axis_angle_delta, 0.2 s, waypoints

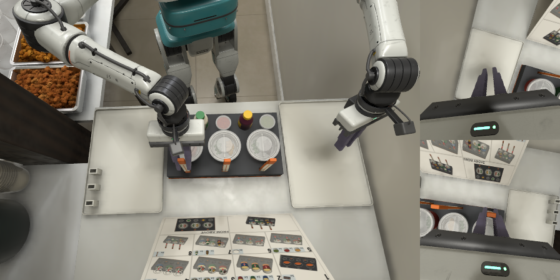R 614 -209 157, 33 -10 -94, -28 -96 0, 17. L 694 240 167, 26 4 -97, 15 -99 0, 16. Camera 762 -165 807, -29 7 -96, 30 95 -2

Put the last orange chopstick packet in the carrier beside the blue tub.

right position: 0.0 0.0 -1.1; rotation: 0.60 0.76 0.24 0.5; gripper: 1.3
left position: -0.1 0.1 0.0; rotation: 0.18 0.50 -0.85 0.7
